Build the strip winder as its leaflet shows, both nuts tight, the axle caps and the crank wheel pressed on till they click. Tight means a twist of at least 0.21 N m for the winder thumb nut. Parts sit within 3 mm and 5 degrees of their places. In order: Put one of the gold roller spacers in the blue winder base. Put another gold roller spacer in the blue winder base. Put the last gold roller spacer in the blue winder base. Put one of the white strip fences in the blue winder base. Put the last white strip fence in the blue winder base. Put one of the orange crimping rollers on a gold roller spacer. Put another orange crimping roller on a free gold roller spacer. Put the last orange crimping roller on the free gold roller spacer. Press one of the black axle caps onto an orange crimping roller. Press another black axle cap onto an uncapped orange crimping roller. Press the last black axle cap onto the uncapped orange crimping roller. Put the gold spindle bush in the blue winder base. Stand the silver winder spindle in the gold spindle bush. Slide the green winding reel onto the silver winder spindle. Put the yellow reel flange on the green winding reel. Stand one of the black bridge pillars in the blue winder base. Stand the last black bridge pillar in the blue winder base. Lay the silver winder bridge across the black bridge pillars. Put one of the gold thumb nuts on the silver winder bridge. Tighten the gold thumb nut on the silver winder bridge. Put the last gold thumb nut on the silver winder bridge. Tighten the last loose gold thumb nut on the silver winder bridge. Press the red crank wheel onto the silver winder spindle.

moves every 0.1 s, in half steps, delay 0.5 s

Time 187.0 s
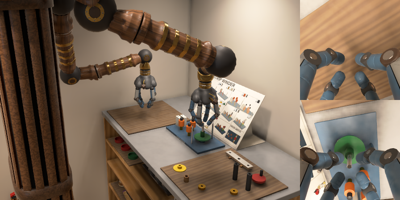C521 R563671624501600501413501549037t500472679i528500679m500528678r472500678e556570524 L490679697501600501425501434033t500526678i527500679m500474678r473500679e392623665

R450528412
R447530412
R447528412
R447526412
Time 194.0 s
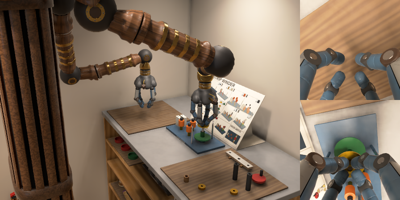C521 R564675625501600497413503549013t500484677i516500677m500516677r484500677e555571527 L490679697501600501425501434033t500526678i527500679m500474678r473500679e392623665

R498508496t500499500i501500500m500501500r499500500
Ri501500500m500501500
Rt500498499i502500499m500502499r498500499
Rt500498500m500502500r498500500
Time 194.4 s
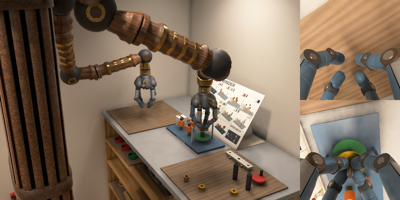C521 R564681625501600497413503549013t500484677i516500677m500516677r484500677e553574529 L490679697501600501425501434033t500526678i527500679m500474678r473500679e392623665

R500500497t500493500i507500500m500507500r493500500
R498488496t500491501i510500501m500510502r490500502e504490508
R498472496t500490502i508500502m500512503r489501503
R500450497t500495502m500505502r495501502
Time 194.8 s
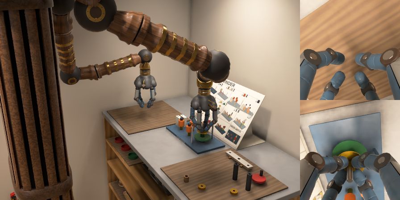C521 R564683625501600497413503549016t500482678i518500678m500518677r482499677e552576529 L490679697501600501425501434033t500526678i527500679m500474678r473500679e392623665

R501436493t500498501i502500501m500502501r498500501
R506440474
R512452450e521474455
R520468424i501500500e519480431
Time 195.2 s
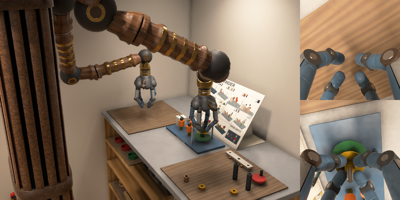C521 R564682625501600497413503549028t500476677i523500677m500523677r477499677e553575529 L490679697501600501425501434033t500526678i527500679m500474678r473500679e392623665

R525482405e514490412
R528494394502500501500e509496405
R530500396e504494408
R528502394e499496412
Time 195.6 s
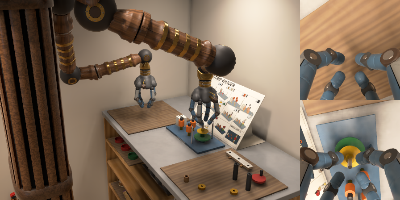C521 R564670623502600497413503549038t500471679i528500679m500529679r471500679e556570524 L490679697501600501425501434033t500526678i527500679m500474678r473500679e392623665

R528502394e494496411
R528504394e490494413
R527502396500500503500e486492415
R526504393e483490415
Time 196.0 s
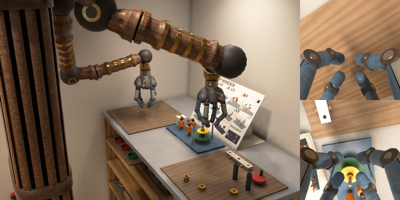C521 R570666604502600498413503549038t500471679i529500679m500529679r471500679e560566505 L490679697501600501425501434033t500526678i527500679m500474678r473500679e392623665

R526506393500500500500e479490417
R527508396500500500500e477490423
R525510402e475492432
R521518417e479498450
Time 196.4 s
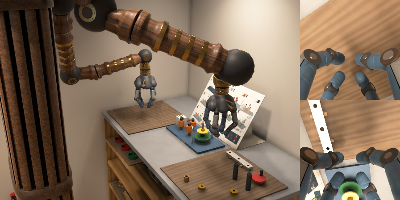C521 R576667581502600499413502549038t500471679i529500679m500529679r471500679e559565484 L490679697501600501425501434033t500526678i527500679m500474678r473500679e392623665

R517522437500500500500
R510522462
R502520484500500500500
R498512496
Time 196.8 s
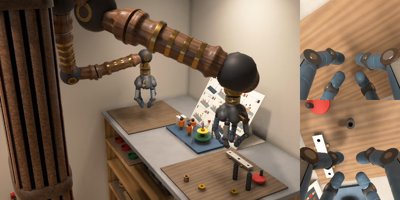C521 R582668559501600500413501549038t500471679i529500679m500529679r471500679e554562464 L490679697501600501425501434033t500526678i527500679m500474678r473500679e392623665

hold
hold
hold
hold
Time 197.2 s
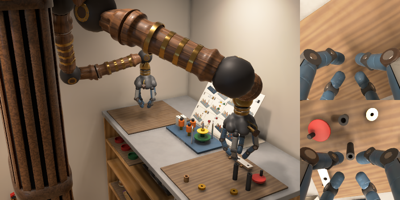C521 R586673544501600500413501549038t500471679i529500679m500529679r471500679e549563454 L490679697501600501425501434033t500526678i527500679m500474678r473500679e392623665

R497498500
hold
hold
R498506503
R496516505
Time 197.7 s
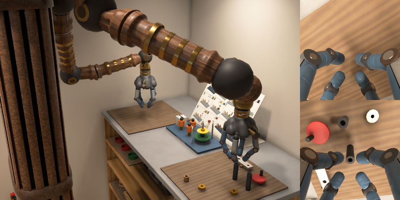C521 R587674544501600500413501549038t500471679i529500679m500529679r471500679e549564454 L490679697501600501425501434033t500526678i527500679m500474678r473500679e392623665

R496530502
R496536499
R498534499
R497528500t500503500i498500500m500497500r503500500
R497520500t500509500i492500500m500492500r509500500
R497510500t500512500i488500500m500488500r512500500
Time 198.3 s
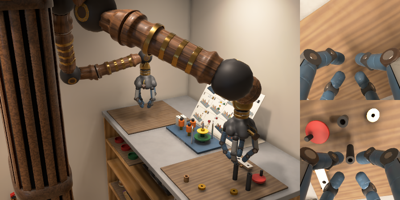C521 R586676544500600500413501549038t500471679i529500679m500529679r471500679e549565455 L490679697501600501425501434033t500526678i527500679m500474678r473500679e392623665

R497502500t500503498i496500498m500496498r504500498
Rt500511494i484500491m500483491r517500491
Rt500503500i496500500m500496500r503500500
Rt500507498i491500496m500491496r510500496
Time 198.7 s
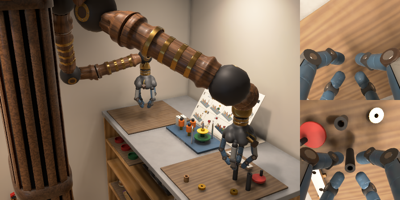C521 R586684544500600500413500549037t500472679i529500679m500529679r472500679e548569457 L490679697501600501425501434033t500526678i527500679m500474678r473500679e392623665

Rt500515491i478500487m500478487r522500486
Rt500521485i469500478m500469477r531500477
R498488499t500518488i473500482m499474482r527500481
R497472500t500517489i474500483r525500483
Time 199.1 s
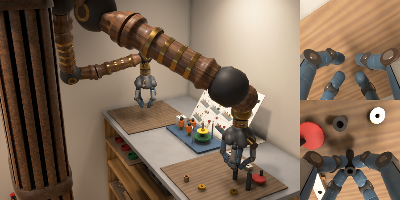C521 R586686544501600500413501549017t500481677i518500676m500518676r482500677e548570458 L490679697501600501425501434033t500526678i527500679m500474678r473500679e392623665

R496450502e512470497
R495436509500498500500i474501482
R494438536
R490446567500496500500
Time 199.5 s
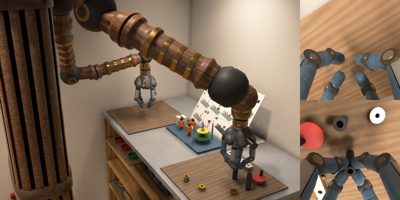C521 R586686545501600500413501549012t500484677i516500677m501516677r485500677e548570458 L490679697501600501425501434033t500526678i527500679m500474678r473500679e392623665

R489456591500494500500
R490466602499494502500m499474482r526499482e535494584
R489474607499494502500e533494593
R490476605500494500500e528496594
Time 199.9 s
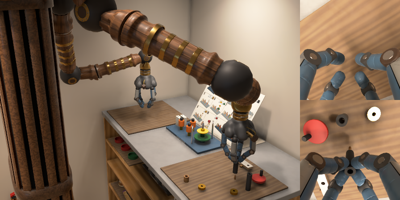C521 R586676545501600500413501548012t500484677i516500677m501516677r485500677e549565456 L490679697501600501425501434033t500526678i527500679m500474678r473500679e392623665

R489476604501496498500e522498594
R487476602501496498500e518498596
R487476602501494498500e514498598
R486478601e509494597
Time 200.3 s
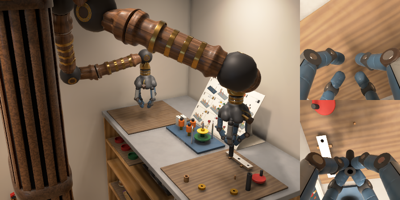C521 R584666564501600500411501545012t500484677i516500676m500516677r485500677e556562468 L490679697500600501425501434033t500526678i527500679m500474678r473500679e392623665

R486476604503496500500
R487476602502494501500
R489480601500494500500
R488482598501494498500e490492602
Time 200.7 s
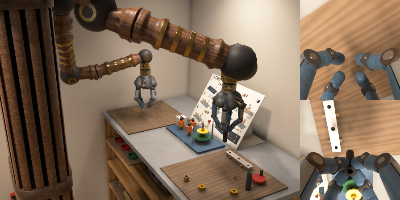C521 R582662587500600500409501542012t500484677i516500676m500516677r485500677e561561489 L490679697501600501425501434033t500526678i527500679m500474678r473500679e392623665

R489486584e489488591
R492492568501496498500e484496574
R495502542501494498500
R497508520
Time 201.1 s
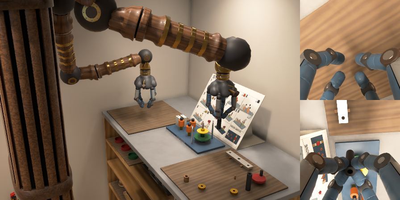C521 R580657610500600500408500538012t500484677i516500676m500516677r485500677e562560510 L490679697501600501425501434033t500526678i527500679m500474678r473500679e392623665

hold
R500500497
hold
hold
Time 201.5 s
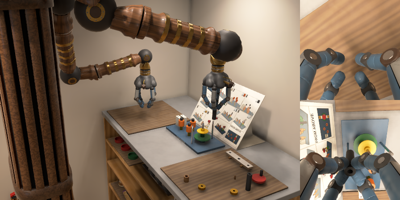C521 R578654630500600499406500535012t500484677i516500676m500516677r485500677e560558530 L490679697501600501425501434033t500526678i527500679m500474678r473500679e392623665

hold
hold
hold
R499498494
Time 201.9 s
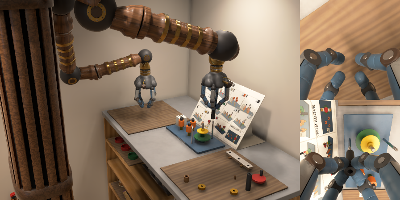C521 R577656633500600500406501533012t500484677i516500676m500516677r485500677e558559533 L490679697501600501425501434033t500526678i527500679m500474678r473500679e392623665

hold
hold
hold
R498504496
R499510494502498501500
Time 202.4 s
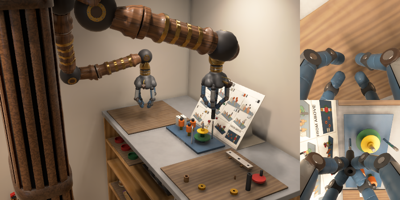C521 R577656633501600500406501533012t500484677i516500676m500516677r485500677e558559533 L490679697501600501425501434033t500526678i527500679m500474678r473500679e392623665

R499512494
R501512496501500498500
R500514497
R497516498
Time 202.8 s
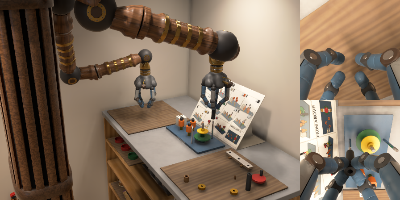C521 R578656632501600500406501533012t500484677i516500676m500516677r485500677e559559532 L490679697501600501425501434033t500526678i527500679m500474678r473500679e392623665

R497512498
R500508497
hold
hold
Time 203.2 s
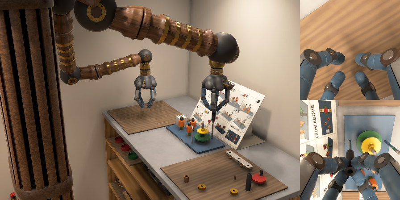C521 R578659632501600500406500533012t500484677i516500676m500516677r485500677e558561532 L490679697501600501425501434033t500526678i527500679m500474678r473500679e392623665

hold
R498510496
R498524496
R498544496e488520518
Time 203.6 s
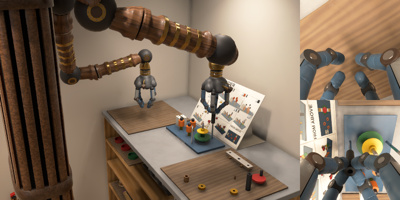C521 R578662632501600500406501533012t500484677i516500676m500516677r485500677e557562533 L490679697501600501425501434033t500526678i527500679m500474678r473500679e392623665

R498558496e484526523
R498564496e480532522
R500560497
R498550496
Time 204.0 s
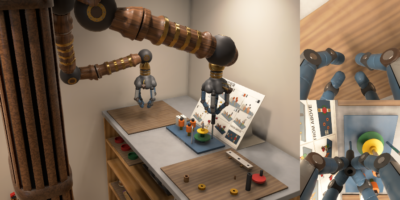C521 R578664632501600500406501533012t500484677i516500676m500516677r485500677e557563533 L490679697501600501425501434033t500526678i527500679m500474678r473500679e392623665

R498538496t500513492i479501487m499480487r520499488
R500524497t500505497i493500496m500493496r507500496
R500514497t500499500i501500500m500501500r499500500
Rt500499500i501500500m500501500
